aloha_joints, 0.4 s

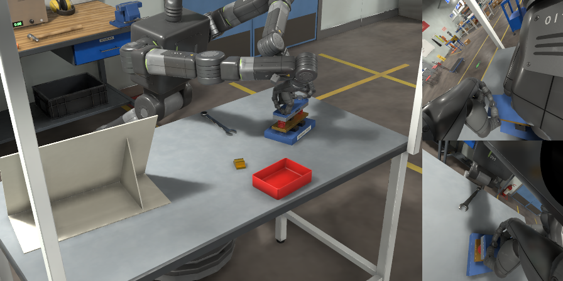R joints 104 1 -91 27 125 -114 -118, 565 -61 99, 0 0 -100, -89 46 0, 5, tips 21 33 106, 18 61 108, 6 45 63, -10 43 56, -22 42 51. L joints 129 13 -120 95 82 -79 112, 563 66 102, 0 1 -100, -84 -54 -1, 7, tips 19 -31 107, 18 -61 108, 7 -45 64, -10 -43 57, -22 -42 52. Torso joints 180. Base. Camera 1408 -1533 909, -54 69 -47, 80 60 -4
[2.255, 0.224, -2.094, 1.651, 1.430, -1.377, 1.949, 0.07, 0.019, -0.031, 0.107, 0.018, -0.061, 0.108, 0.007, -0.045, 0.064, -0.010, -0.043, 0.057, -0.022, -0.042, 0.052, 1.816, 0.018, -1.588, 0.473, 2.177, -1.992, -2.066, 0.06, 0.021, 0.033, 0.106, 0.018, 0.061, 0.108, 0.006, 0.045, 0.063, -0.010, 0.043, 0.056, -0.022, 0.042, 0.051, 0.180, 0.000, 0.000, 0.000]

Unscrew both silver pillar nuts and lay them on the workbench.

[2.247, 0.407, -2.069, 1.781, 1.294, -1.091, 1.500, 0.15, 0.018, -0.025, 0.108, 0.017, -0.066, 0.108, 0.007, -0.045, 0.063, -0.010, -0.043, 0.057, -0.022, -0.042, 0.052, 1.823, 0.296, -1.581, 0.919, 2.269, -1.578, -1.478, 0.13, 0.018, 0.026, 0.108, 0.017, 0.067, 0.108, 0.007, 0.044, 0.067, -0.010, 0.041, 0.059, -0.021, 0.041, 0.051, 0.179, 0.000, 0.000, 0.001]
